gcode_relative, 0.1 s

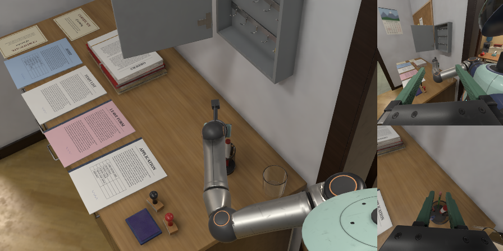R 412 -588 985, 3 -71 -70, -100 -6 2, 29. L 270 111 1347, 12 -99 -7, -99 -13 5, 80. Camera 221 444 2206, 18 -63 -75, -97 -22 -6

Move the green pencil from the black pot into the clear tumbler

T1 G91 G1 X-0.3 Y-2.5 Z-3.9 A0.0 B0.0 C0.0 S23.8
